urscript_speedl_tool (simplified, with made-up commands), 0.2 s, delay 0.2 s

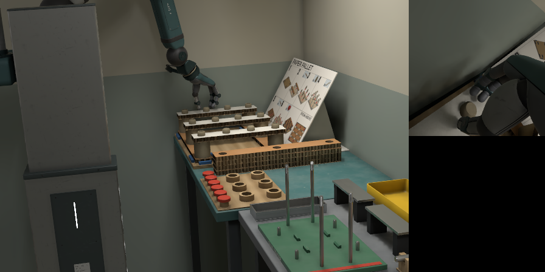R -22 455 2180, 0 100 6, 85 -3 52, 37, tips 15 21 124, 21 73 125, 3 74 125. Base. Camera 563, -1 25 97, 100 6 0

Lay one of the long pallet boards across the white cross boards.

speedl(in_tool([0.003, 0.006, -0.023, 0.00, 0.00, 0.00]), a=5)
rq_move(130)
set_thumb([0.000, 0.000, 0.000])
set_index([0.000, 0.000, 0.000])
set_middle([0.005, -0.002, 0.000])
set_base([0.000, 0.000, 0.00])
